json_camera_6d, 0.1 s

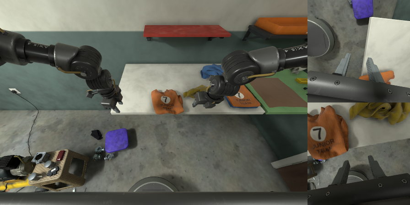R 246 12 591, -3 35 94, 100 -3 4, 48. L -188 24 595, 9 53 84, 14 -84 52, 42. Base. Head 0 49. Camera 1393, 0 -66 -75
{"right": {"position": [0.246, 0.012, 0.591], "rotation": [-0.047, -0.938, 0.344, 0.999, -0.034, 0.042], "gripper": 0.048}, "left": {"position": [-0.188, 0.024, 0.595], "rotation": [-0.986, -0.072, 0.148, 0.139, -0.843, 0.519], "gripper": 0.042}, "base": [0.000, 0.000, 0.000], "head": [-0.002, 0.850]}

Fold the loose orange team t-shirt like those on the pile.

{"right": {"position": [0.244, 0.017, 0.591], "rotation": [0.135, -0.925, 0.356, 0.991, 0.131, -0.035], "gripper": 0.048}, "left": {"position": [-0.178, 0.028, 0.595], "rotation": [-0.995, 0.018, 0.102, 0.036, -0.863, 0.503], "gripper": 0.045}, "base": [0.000, 0.000, 0.000], "head": [-0.002, 0.850]}
